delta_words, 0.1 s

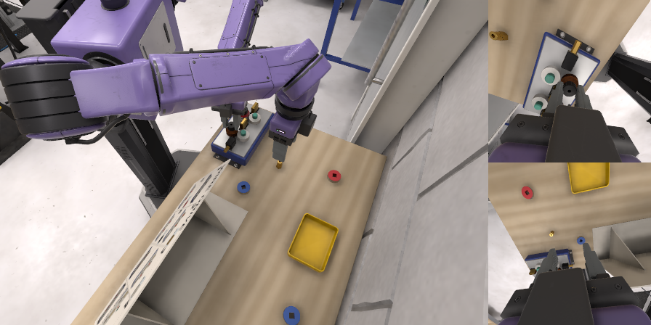R 84 485 338, 0 100 0, -48 0 -88, 51. L -52 628 525, 0 100 0, -97 0 23, 26. Base. Camera 1549, -2 85 52, 100 2 0

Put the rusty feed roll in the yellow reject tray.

R left 1 L up 15 away 1 tipaway 0 close 26 B500500500
